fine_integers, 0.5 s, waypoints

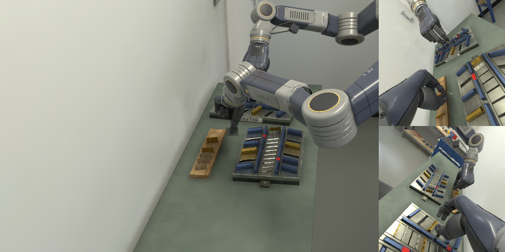R 517 -168 103, 0 0 -100, 9 100 0, 16, tips 15 31 125, 24 62 125, 6 62 125, -10 40 66, -22 39 60. L 569 49 75, 16 -3 -99, -30 95 -8, 0, tips 15 -41 124, 17 -53 125, 6 -44 65, -10 -41 57, -22 -41 52. Base. Camera 305 1344 759, 26 -85 -45, -97 -25 -8
51700,-16832,10267,-1343,-31368,17,1550,1463,3113,12463,2387,6171,12515,602,6156,12540,-1008,4048,6602,-2152,3866,5998,56890,4888,7511,-4610,29527,-837,0,1526,-4072,12376,1728,-5302,12540,641,-4384,6468,-968,-4101,5741,-2154,-4079,5247,0,0,0

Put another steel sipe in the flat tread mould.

51709,-16838,10247,-1345,-31366,15,1587,1479,3119,12466,2403,6145,12535,599,6138,12566,-1010,4051,6599,-2126,3859,6000,55011,4503,7650,-4656,29200,-813,0,1726,-5072,11976,1843,-4334,12193,641,-4484,6268,-1061,-4270,5569,-2165,-4210,5069,-13,5,0
